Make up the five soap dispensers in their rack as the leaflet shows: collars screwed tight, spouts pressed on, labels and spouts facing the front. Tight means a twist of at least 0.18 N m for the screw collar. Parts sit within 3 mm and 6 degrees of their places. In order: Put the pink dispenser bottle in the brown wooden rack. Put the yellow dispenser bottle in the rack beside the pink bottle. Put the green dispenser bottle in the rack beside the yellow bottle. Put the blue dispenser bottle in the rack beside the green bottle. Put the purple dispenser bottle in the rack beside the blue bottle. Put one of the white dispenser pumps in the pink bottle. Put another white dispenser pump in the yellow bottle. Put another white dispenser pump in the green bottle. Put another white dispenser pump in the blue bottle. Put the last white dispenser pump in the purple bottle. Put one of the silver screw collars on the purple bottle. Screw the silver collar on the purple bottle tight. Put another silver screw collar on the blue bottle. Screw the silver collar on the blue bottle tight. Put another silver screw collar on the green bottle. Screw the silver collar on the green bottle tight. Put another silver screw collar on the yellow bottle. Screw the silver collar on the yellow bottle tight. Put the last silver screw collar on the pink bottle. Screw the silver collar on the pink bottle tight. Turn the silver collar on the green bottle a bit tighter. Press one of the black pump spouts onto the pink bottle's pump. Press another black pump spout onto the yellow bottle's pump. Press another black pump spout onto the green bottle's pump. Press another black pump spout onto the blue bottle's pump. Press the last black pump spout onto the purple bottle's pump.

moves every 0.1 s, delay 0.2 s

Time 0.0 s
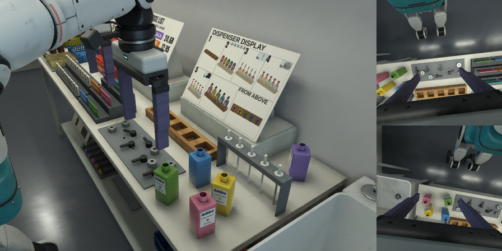C531 R476581384499600500443499582128e443522317 L434584465499600500442500582128e372542500

hold
B500500503
B500500510
B500500521
R500500501 B500500532
L499500501 B500500541
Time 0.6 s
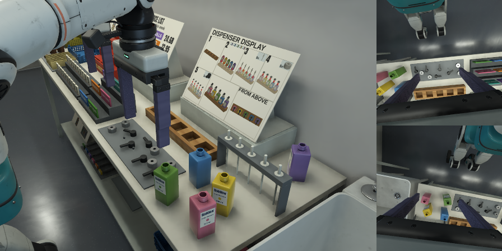C531 R477581388499600500440499580128e445522320 L432584467499600500440500580128e369542500

B500500549
B500500557
R499500501 B500500564
B500500569
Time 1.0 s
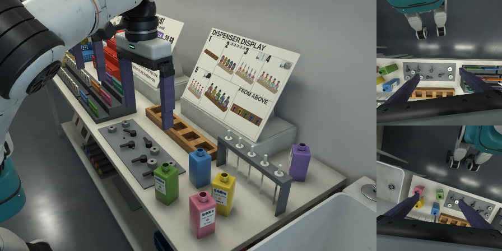C531 R475581410499600500427499568128e455522334 L417584480499600500427500568128e352542501

B500500573
L499500500 B500500576
B500500577
B500500577
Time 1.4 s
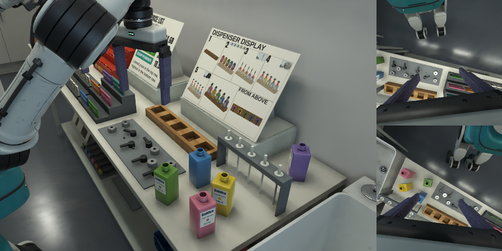C531 R468581434499600500415500552128e464522359 L397584491499600499415500552128e326542498

L500500500 B500500575
B500500572
B500500568
B500500563
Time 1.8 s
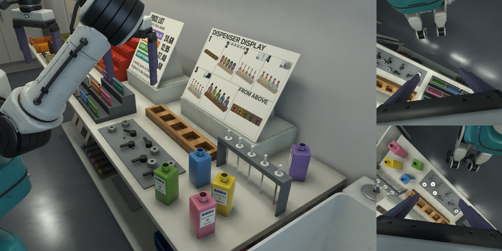C531 R455581459499600499405500531128e469522385 L372584498500600499405500531128e302542489

B500500556
L501500500 B500500548
R501500500 B500500539
B500500530
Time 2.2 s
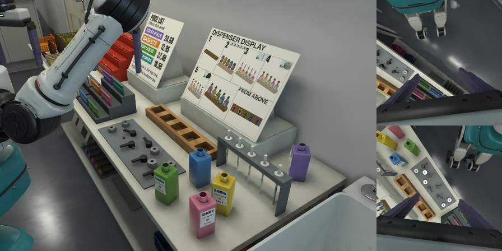C531 R441581476500600499401500514128e467522406 L353584500500600499401500513128e285542478

B500500520
R501500499 L501500500 B500500509
B505500502
B518500499
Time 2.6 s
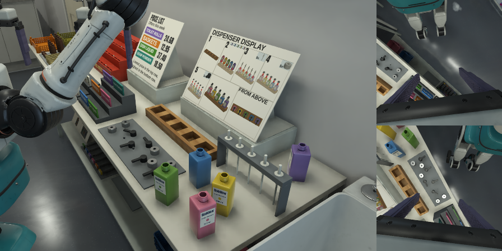C531 R435581482500600499400500507128e466522413 L346584500500600499400500507128e279542474

B533500500
B546500500
B553500500
B555500500
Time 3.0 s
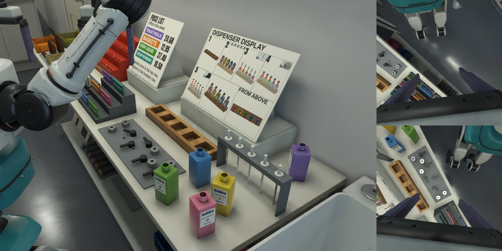C531 R436581494500600500400500507128e467522426 L347584512500600499400500507128e281542487

B552500501
B543500501
B530500500
B515500500
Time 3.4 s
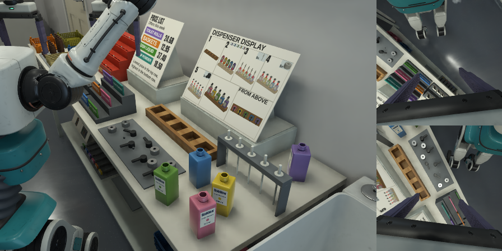C531 R438581518499600499400499507128e469522449 L348584536500600499400500507128e282542509

B503500496
B498500487
B499500474
R501500500 L502500500 B500500461
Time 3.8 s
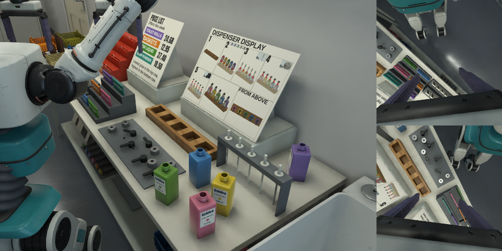C531 R439581519500600500400500509128e470522451 L350584539500600499400500509128e284542514

B501500450
R501500499 B501500442
R501500499 B500500435
B500500429
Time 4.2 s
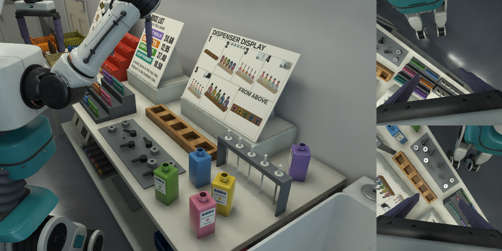C531 R454581504499600500403499526128e472522433 L370584538499600499403500526128e297542524

L501500500 B500500426
B500500427
B500500429
B500500434
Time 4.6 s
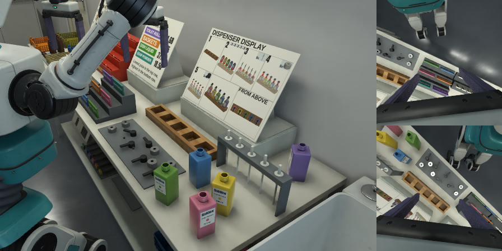C531 R469581479499600500412499547128e470522407 L395584532499600499412499547128e321542535

B500500441
B500500449
L499500501 B500500460
B500500472
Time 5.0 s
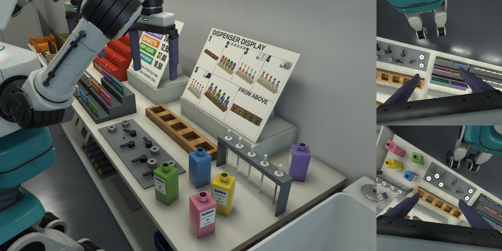C531 R475581461499600500420499560128e464522386 L411584525499600499420499560128e341542540

R499500501 B500500485
R499500502 L499500501
hold
hold
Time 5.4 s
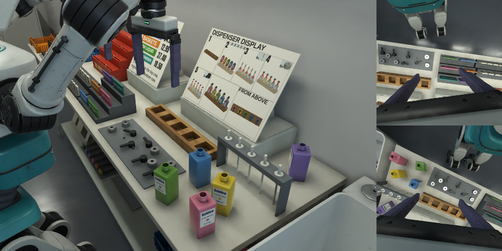C531 R477581454499600500424499565128e461522381 L416584522499600500424499565128e347542540

hold
hold
R500498500 L500498500
R500492500e500492500 L500492500e500492500
R500484500e500483500 L500484500e500483500
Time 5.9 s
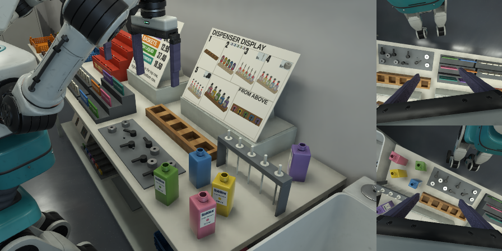C531 R476581455499600500424499565128e461522381 L415584522499600499424500565128e347542540

R500478500e500479500 L500478500e500478500
R500476500e499478500 L500476500e500478499
R500476500e499479500 L500476500e501478499
R500481500e500480500 L500480500e500480500
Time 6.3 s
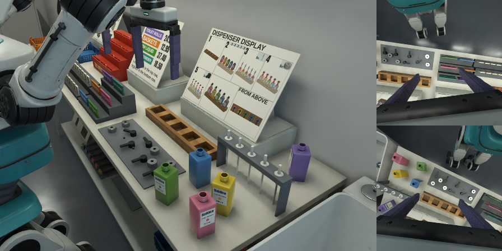C531 R476573455499600500424499565128e461513381 L415576522499600499424500565128e347533540

R500489500e502484499 L500488500e499485502
hold
hold
L500501500
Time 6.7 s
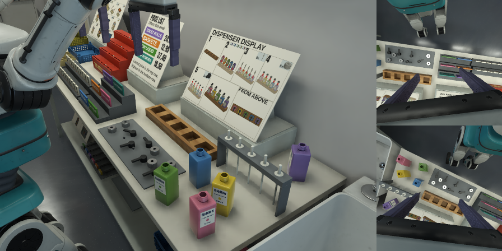C531 R476566455499600500424499565128e461507381 L415569522499600500424500565128e346527541

hold
hold
hold
R502499498
R507498494500502499500
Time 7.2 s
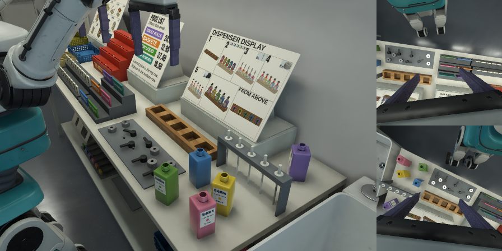C531 R476566455499600500424499565128e461507381 L415569522499600499424500565128e346527541

R512498489500504497500e495500491
R516498484500505497500e493499487
R519497479500505496500e493500484
R522496474501507496500e492501480
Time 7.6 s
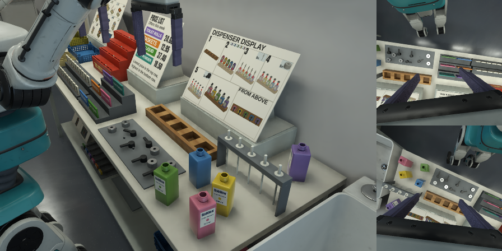C531 R480565451502600500426501568128e460507377 L415569522499600499424500565128e347527540

R524497469501508495500e491503478
R525498464500509495500e490505476
R526500460500509496500e489507475
R526502456500510496500e489509473
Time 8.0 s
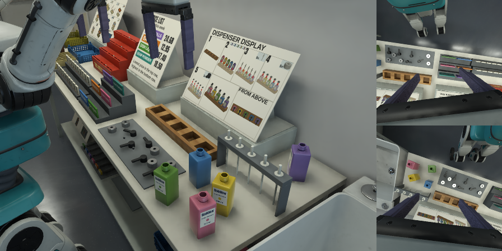C531 R490564439508600501434505575128e456509367 L415569522499600499424500565128e346527541

R524505453500510497500e489512472
R521510452500510498500e489515472
R518514452500509499500e490518472
R514518453500509500500e491520473
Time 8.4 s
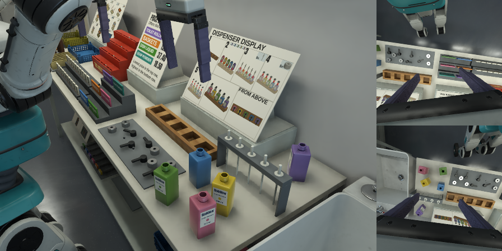C531 R501566419513599501447506584128e451515354 L415569522499600499424500565128e346527540

R511523456500508500500
R509527460500506501500e493524478
R506529465500505502500e496526481
R504532470499504503500e498527484
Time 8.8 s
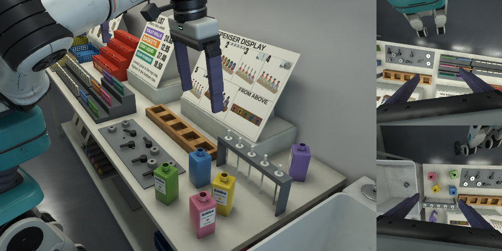C531 R507575399513599501458504590128e448525342 L415569522499600499424500565128e346527541

R502533475499502504500e500526487
R500533481500501504500e501526489
R499532486499500503500e502526491
R499531490499499503500e504525494
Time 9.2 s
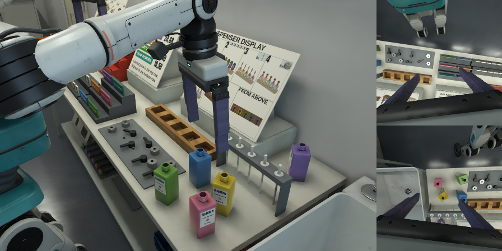C531 R509589386508600502462501592128e447538336 L415569522499600499424500565128e346527540

R498529495499498503500e505522496
R498525498499498503500e505519497
R498522500499497502500e505517499
R499519501499497502500e504515500
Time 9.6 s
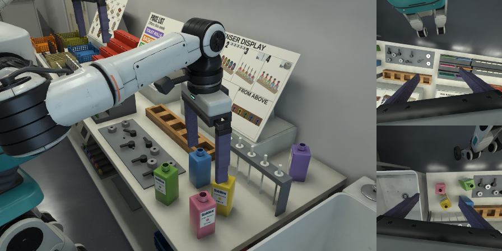C531 R508603383503600501460500592128e449548334 L415569522499600499424500565128e346527541

R499516501500498502500e504513500
R499512501500498501500e503510500
R499509502e502506501
R499506502499499500500e502505501
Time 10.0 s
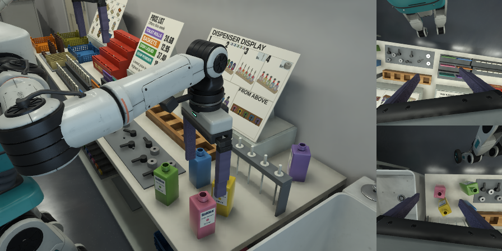C531 R508610383500600501456499590128e451553334 L415569522499600499424500565128e346527541

R500502501
hold
hold
hold
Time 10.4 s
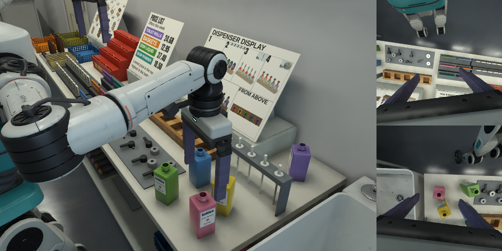C531 R507613384500600500455500589128e451555334 L415569522499600499424500565128e347527540

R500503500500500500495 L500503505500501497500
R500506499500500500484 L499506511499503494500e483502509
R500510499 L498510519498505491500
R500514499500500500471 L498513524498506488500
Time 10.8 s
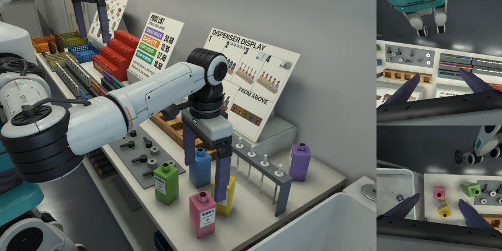C531 R508614384500600500455500589128e451554334 L415571525503600499425503566128e343528542

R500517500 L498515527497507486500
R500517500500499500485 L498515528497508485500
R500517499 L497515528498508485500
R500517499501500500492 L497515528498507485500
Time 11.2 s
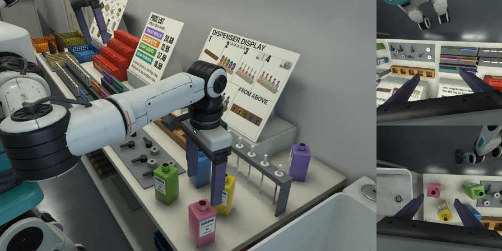C531 R507621383499600500454500589088e451554334 L414577536524597493435521573128e328538550

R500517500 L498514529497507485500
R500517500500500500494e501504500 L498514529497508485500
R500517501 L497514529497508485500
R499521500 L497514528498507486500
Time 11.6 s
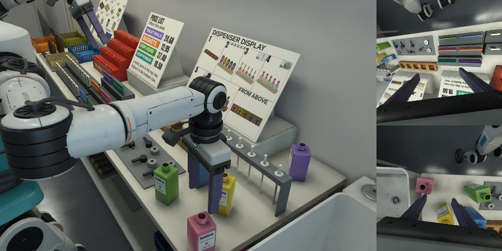C531 R508628383500600501454499589074e451554334 L413583549544588485452537579128e312550554

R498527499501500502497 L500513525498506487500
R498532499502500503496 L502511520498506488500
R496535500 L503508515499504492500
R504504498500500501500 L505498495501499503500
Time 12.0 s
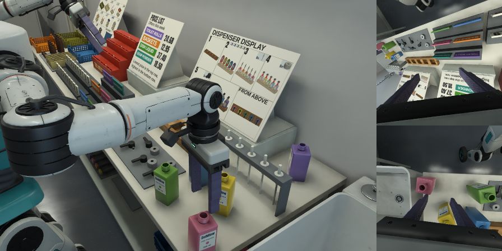C531 R509629383504600496455506589071e452554335 L410589561560576476469549581128e303560553

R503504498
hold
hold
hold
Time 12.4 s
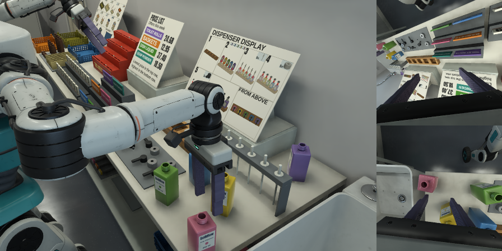C531 R510631382504600494454507589070e453554335 L412589559558578478468548582128e303560554

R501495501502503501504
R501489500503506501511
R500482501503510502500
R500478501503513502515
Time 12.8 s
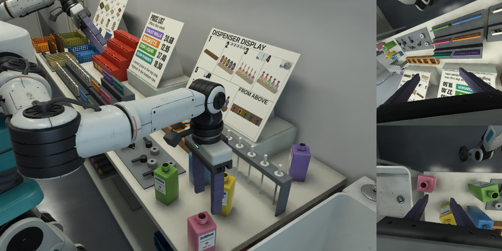C531 R510627383503600498459503591070e452554334 L412589560558578478468548582128e303559554

R500483499503515502500
R499490496502516502500
R499494495501516501500
R499497495500517500504
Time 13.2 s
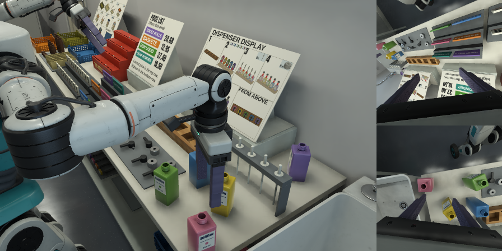C531 R510620382500600502480498598085e451554334 L412589560558578478468548582128e303559554

R498499494500517500500
R498500493500516501500e496502497
R498501493500516501500
R499501493500517500500
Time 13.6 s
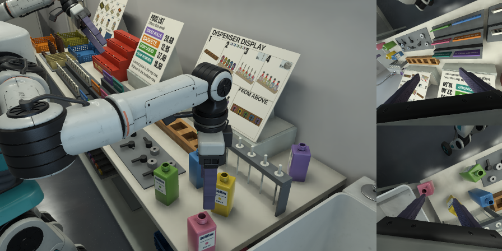C531 R509619380499600502506498600089e449553333 L412589560558578477468548582128e303559554

R498501493500517500500
R498501493500516500504 L500500500
R499501493500516500500
R499501493500517500505
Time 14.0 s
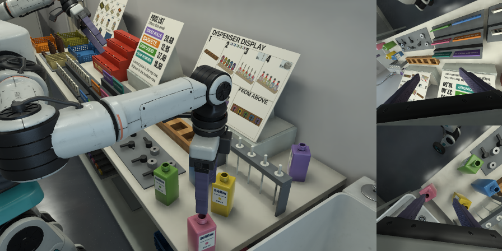C531 R509619376500600502531498595089e447552332 L412589560558578478468548582128e303559554

R498501493500517500500
R498501493500516501506
R498501493500516501500
R498501493500516500500e494501497
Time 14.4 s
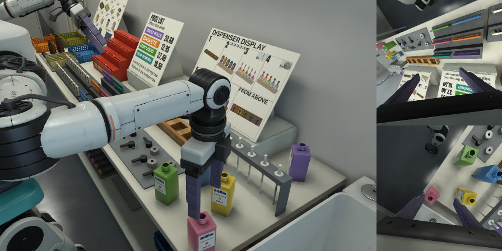C531 R508620373500600502555498584096e445551331 L412589560558578478468548582128e303559554

R498500494500516500500e495502497
R499500494500517500500
R499501493500517500500
R498501493500516500504
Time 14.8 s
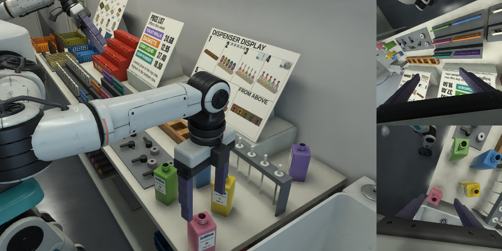C531 R507620370500600502575498567096e443551330 L412589560558578478468548582128e303559554

R498500494500515500500
R499501495500513500500
R499501496500509500500
R499500497500506501500
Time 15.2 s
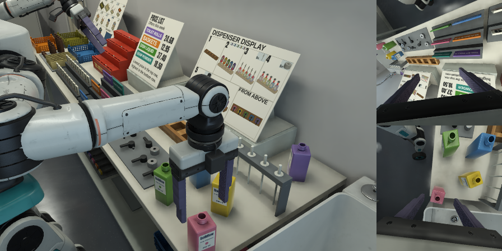C531 R507620367501600502589498546100e441550329 L412589560558578478468548582128e303559554

hold
R500500500500501500500
hold
hold
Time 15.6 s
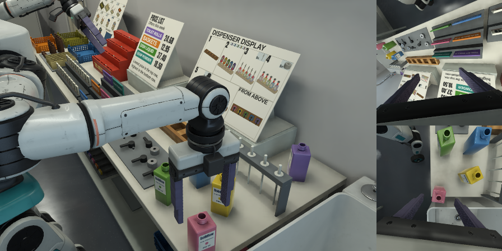C531 R506620366500600502591499542100e441550329 L412589560558578478468548582128e303559554

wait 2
R500501500500500500497
R500503500
R500505500500500500507
R500506500
R500506500
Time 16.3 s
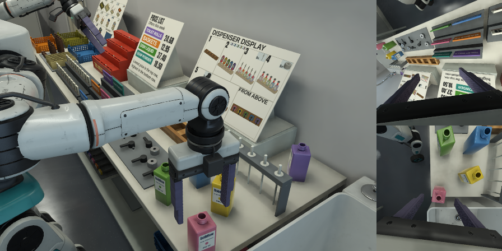C531 R506622366500600502591499542097e441550329 L412589560558578478468548582128e303559554

R500506500500500500497
R500505500
R500505500
R500506500
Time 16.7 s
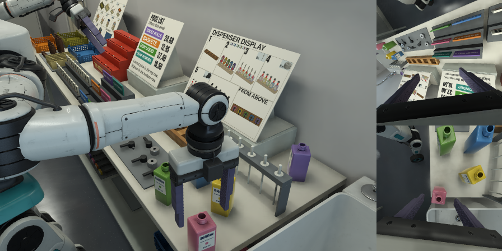C531 R506624366500600502591499542097e441550329 L412589560558578478468548582128e303559554

R500506500
R500506500
R500505500500499500496
R500505500
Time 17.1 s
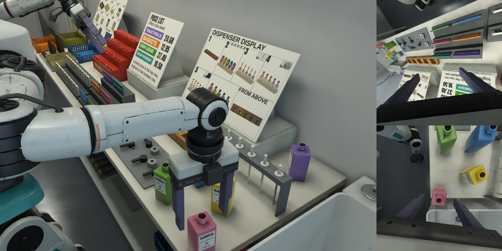C531 R506626366500600502591499542094e441550329 L412589560558578478468548582128e303559554

R500506499499500500500e500504500
R500506499
R500505500
R500505500
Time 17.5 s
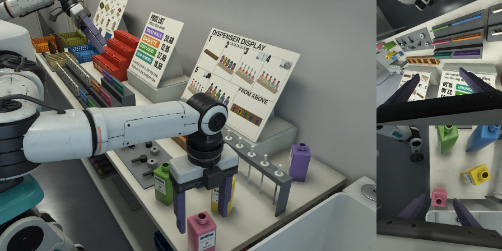C531 R506629366500600501590499543090e441551329 L412589560558578478467548582128e303560554

R500506500500500500497
R500506500
R500505500
R500505500
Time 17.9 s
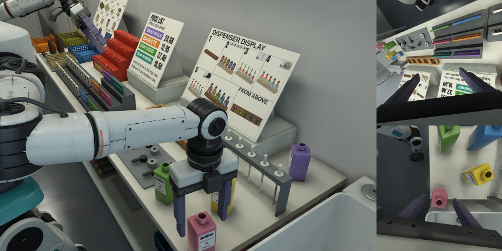C531 R506631366500600501590499543089e442551330 L412589560558578478468548582128e303560554

R500506500
R500506500
R500505500
R500505500500500500503
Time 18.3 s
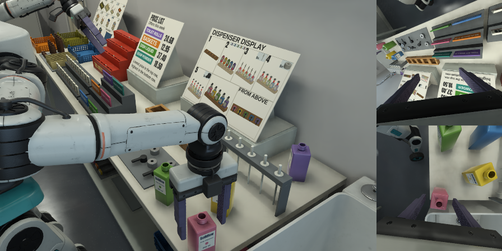C531 R506634366500600501590499543087e442551330 L412589560558578478468548582128e303560554

R500506499
R500506499
R500505500
R500504500500500500503
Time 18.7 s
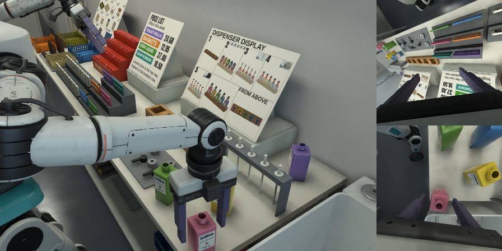C531 R506636366500600501590499543087e443551330 L412589560558578478468548582128e303560554

R500502500500500500495
hold
R500500500
hold
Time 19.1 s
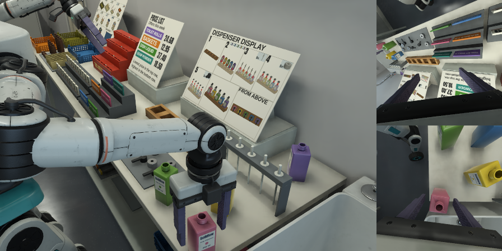C531 R506638366500600501590500543090e443551330 L412589560558578478468548582128e303560554

hold
hold
R500500500500500500460
R500500500500500500460
R500500500500500500460
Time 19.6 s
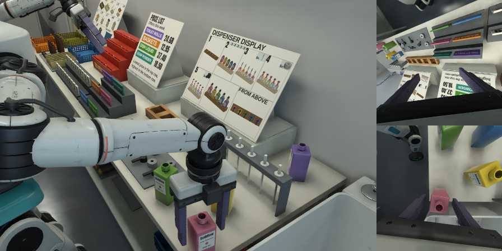C531 R506638366500600501590499543064e443551330 L412589560558578478468548582128e303560554

R500500500500500500490
R500500500500500500490
R500500500500500500490
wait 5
R500494500
R500487500
R500480500
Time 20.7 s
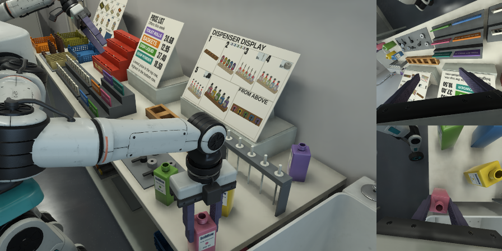C531 R506638366500600501590500543049e443551330 L412589560558578478468548582128e303560554

R500473500e496500498
R499465500e496500498
R500460501e497497499
R500459501e499497500
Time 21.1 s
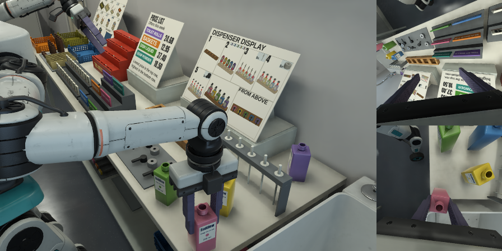C531 R506627366500600501590499543049e441550329 L412589560558578478468548582128e303559554

R500460501e501497501
R499461504499501500500e504497502
R498463510499503500500
R496471521500506500500e508490506
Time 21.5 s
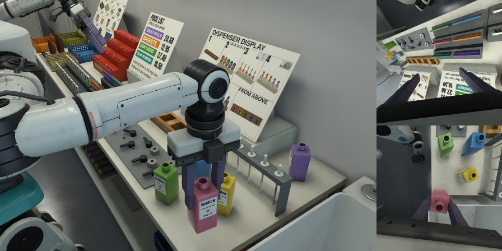C531 R506609366500600501590499543049e441549329 L412589560558578478468548582128e303559554

R493481531500508500500e511489508
R492490538500510500500
R492497540501511500500
R492500540501510501500
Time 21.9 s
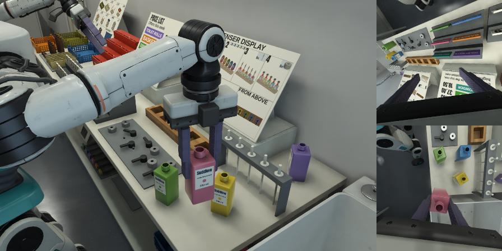C531 R504597377501600500594499533049e446546333 L412589560558578478467548582128e303559554

R492500540501510500500
R492501541500511500500
R492501541500511500500
R492500540501511500500
